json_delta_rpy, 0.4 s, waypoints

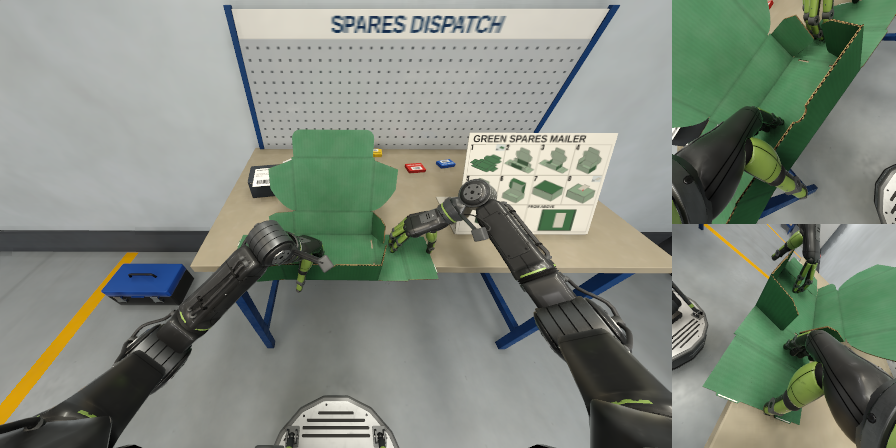R 511 -221 17, 2 2 -100, 7 100 2, 90, tips 14 -4 125, 21 102 125, 3 100 126, -13 101 122, -28 98 105. L 436 66 21, -7 3 -100, -91 41 7, 96, tips 15 13 123, 21 -103 125, 4 -107 125, -13 -107 122, -28 -102 103. Base. Head 0 45. Camera 100 -1 532, 71 0 -71, 0 -100 0

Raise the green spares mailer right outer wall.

{"right": {"position": {"x": -28.2, "y": -1.1, "z": 25.2}, "rotation": {"roll": 9.9, "pitch": -1.0, "yaw": -6.4}, "grip": 1.00, "thumb": {"thumb_x": 0.7, "thumb_y": -7.2, "thumb_z": -1.2}, "index": {"index_x": -0.1, "index_y": 4.1, "index_z": -1.1}, "middle": {"middle_x": 0.7, "middle_y": 7.8, "middle_z": -1.1}, "ring": {"ring_x": 0.0, "ring_y": 5.4, "ring_z": -0.1}, "little": {"little_x": 0.1, "little_y": 5.8, "little_z": -3.0}}, "left": {"position": {"x": -0.5, "y": 0.0, "z": -7.5}, "rotation": {"roll": 0.6, "pitch": 1.3, "yaw": 0.0}, "thumb": {"thumb_x": 0.3, "thumb_y": -1.4, "thumb_z": 0.6}, "index": {"index_x": 0.1, "index_y": -3.4, "index_z": -1.3}, "middle": {"middle_x": 0.3, "middle_y": 0.9, "middle_z": 0.5}, "ring": {"ring_x": 0.0, "ring_y": -0.1, "ring_z": 0.0}, "little": {"little_x": -0.6, "little_y": -2.5, "little_z": -1.6}}, "head": {"pan": -0.1, "tilt": 0.0}}
